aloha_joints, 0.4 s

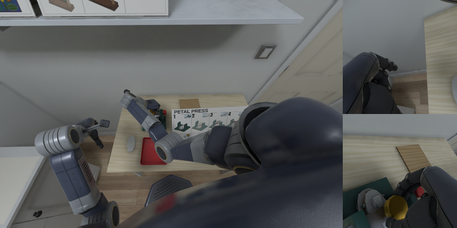R joints -34 42 25 48 -54 -91 95, 561 -128 124, -1 0 -100, 20 -98 0, 36, tips 16 21 124, 23 72 125, 6 73 125, -10 41 66, -21 39 59. L joints -7 13 -2 121 -5 -98 7, 443 157 280, 0 0 -100, -100 0 0, 72, tips 15 12 123, 16 -106 124, 6 -43 74, -10 -40 66, -21 -39 60. Torso joints 760. Base. Head -27 57. Camera 97 -31 788, 49 -25 -84, -46 -89 0
[-0.129, 0.235, -0.031, 2.117, -0.091, -1.712, 0.119, 0.75, 0.015, 0.012, 0.123, 0.016, -0.106, 0.124, 0.006, -0.043, 0.074, -0.010, -0.040, 0.066, -0.021, -0.039, 0.060, -0.600, 0.739, 0.444, 0.838, -0.936, -1.583, 1.654, 0.38, 0.016, 0.021, 0.124, 0.023, 0.072, 0.125, 0.006, 0.073, 0.125, -0.010, 0.041, 0.066, -0.021, 0.039, 0.059, 0.760, 0.000, 0.000, 0.000, -0.472, 0.989]

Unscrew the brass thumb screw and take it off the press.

[-0.128, 0.236, -0.031, 2.115, -0.091, -1.711, 0.119, 0.75, 0.015, 0.012, 0.123, 0.016, -0.106, 0.124, 0.006, -0.043, 0.074, -0.010, -0.040, 0.066, -0.021, -0.039, 0.059, -0.568, 0.412, 0.368, 1.302, -0.572, -1.202, 0.745, 0.19, 0.017, 0.052, 0.115, 0.022, 0.055, 0.121, 0.005, 0.057, 0.120, -0.010, 0.041, 0.061, -0.020, 0.040, 0.055, 0.760, 0.000, 0.000, 0.000, -0.472, 0.988]
